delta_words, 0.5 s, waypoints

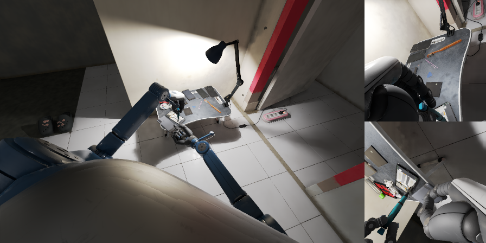R -44 751 625, -62 -37 69, -25 93 28, 0, tips 46 111 135, 41 156 173, 7 57 91, -14 54 83, -31 53 78. L -30 722 705, 1 100 3, -57 3 -82, 5, tips 22 -55 177, 34 -80 178, 9 -81 177, -14 -61 79, -32 -60 72. Camera 1114, 0 76 65, 100 0 0

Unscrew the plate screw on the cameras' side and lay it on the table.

R left 1 tipaway 0t500501500i500500500m500500500r500500500l500500500 L left 2 up 2 away 5 tipnear 1 cw 45 tipright 1 close 5t502485495i498507497m500508497r500500500l501500500
